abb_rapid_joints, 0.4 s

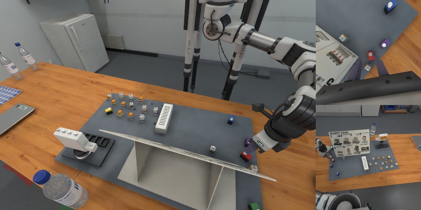R joints -75 81 86 91 -92 -97 108, 700 234 102, -10 -16 -98, -81 58 -1, 37. Torso joints 612. Base. Camera 1060 67 591, -63 -34 -70, -40 91 -8
MoveAbsJ [-74.8,81.5,86.2,91.3,-92.1,-97.1,108.5], vmax, fine, tool0;
g_MoveTo 37.4;
Set_torso [611.9];
Set_base [0.0,0.0,0.0];

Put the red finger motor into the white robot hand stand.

MoveAbsJ [-74.2,80.4,87.1,89.9,-90.4,-96.0,109.6], vmax, fine, tool0;
